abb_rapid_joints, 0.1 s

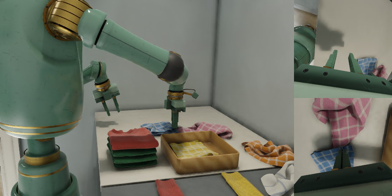R joints 66 27 -83 74 94 -92 -85, 514 -167 835, 0 0 -100, -34 -94 0, 2. L joints 14 14 -49 123 50 -132 -14, 344 68 870, 33 -3 -94, 86 -39 32, 36. Torso joints 380. Base. Camera -233 -977 1222, 58 78 -24, 81 -59 1
T_ROB_R: MoveAbsJ [66.2,26.8,-83.3,73.8,94.2,-91.6,-84.9], vmax, fine, tool0;
T_ROB_R: g_MoveTo 1.7;
T_ROB_L: MoveAbsJ [14.3,13.9,-48.9,123.0,50.5,-131.5,-13.8], vmax, fine, tool0;
T_ROB_L: g_MoveTo 36.1;
Set_torso [379.5];
Set_base [0.0,0.0,0.0];

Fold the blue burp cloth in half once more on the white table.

T_ROB_R: MoveAbsJ [65.9,28.1,-83.3,75.0,94.1,-91.4,-83.0], vmax, fine, tool0;
T_ROB_R: g_MoveTo 3.0;
Set_base [0.1,0.1,0.0];
